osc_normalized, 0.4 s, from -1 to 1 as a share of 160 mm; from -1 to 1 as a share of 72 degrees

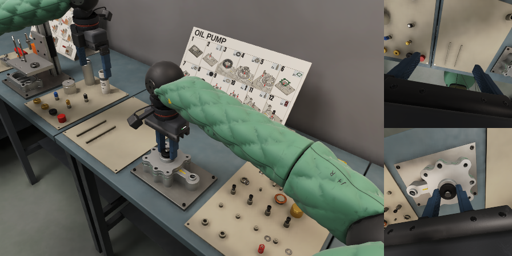R 666 32 862, 1 0 -100, 0 100 0, 32. L 698 361 982, -1 0 -100, 0 -100 0, 110. Base. Camera 251 -380 1388, 62 50 -61, 64 -77 3

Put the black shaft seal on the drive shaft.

[-0.002, 0.003, 0.035, -0.003, 0.003, -0.001, 0.12, 0.003, 0.000, -0.002, 0.000, 0.000, 0.000, -1.00, 0.000, 0.000, 0.000]
